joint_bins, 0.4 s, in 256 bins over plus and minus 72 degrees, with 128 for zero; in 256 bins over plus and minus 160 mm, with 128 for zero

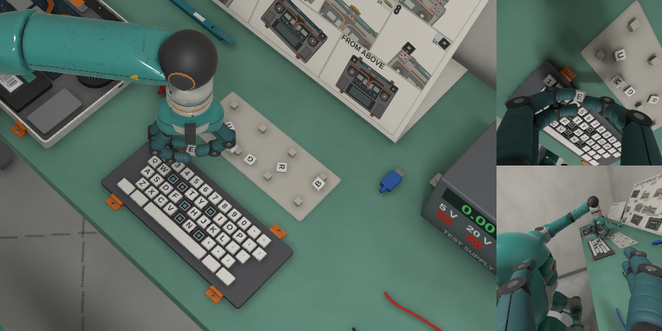R joints 2 79 43 118 -16 70 -140, 347 -253 204, 3 99 -10, 95 -6 -31, 126, tips 0 -75 146, 12 74 147, -12 74 147. L joints 101 73 -56 110 -85 98 15, 493 220 31, 1 0 -100, 70 -72 1, 7, tips 0 14 130, 12 -12 131, -12 -8 129. Torso joints 355. Base. Camera 72 -194 1083, 39 28 -88, 66 -75 5

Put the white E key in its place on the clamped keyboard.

128 128 129 128 128 128 129 255 128 128 128 128 128 128 128 128 128 126 135 130 144 131 125 91 0 128 128 128 128 128 128 128 128 128 126 128 128 128
